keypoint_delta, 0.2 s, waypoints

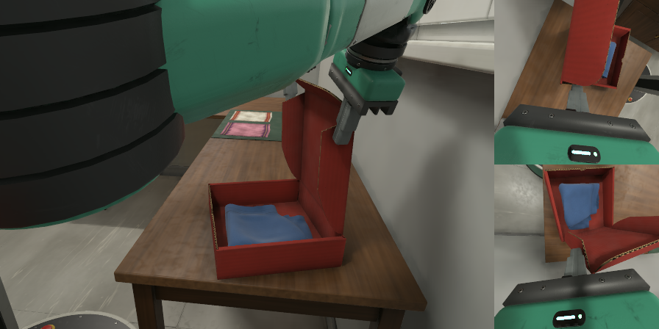R 151 141 463, -7 94 33, -18 -34 92, 0. L 104 142 719, 6 94 -34, -98 0 -19, 0. Base. Camera 404, 1 39 92, 100 -2 0

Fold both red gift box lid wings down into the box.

R488503500499499501499499501 L488503497500499498500499498 B500500500
